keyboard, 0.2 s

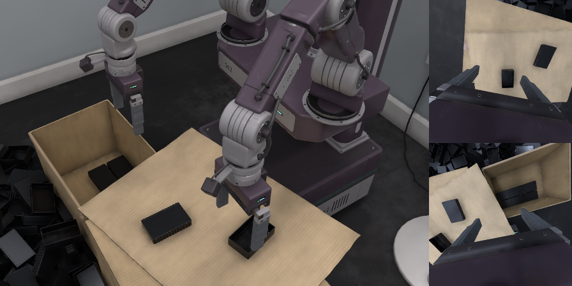R -217 786 894, -3 100 -2, -54 0 84, 106. L 49 761 552, 0 100 0, -54 0 84, 110. Camera 1257, 0 70 71, 100 0 0

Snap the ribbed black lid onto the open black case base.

R> d20 f20 s32 k2 j2 x5 L> d39 f1 s17
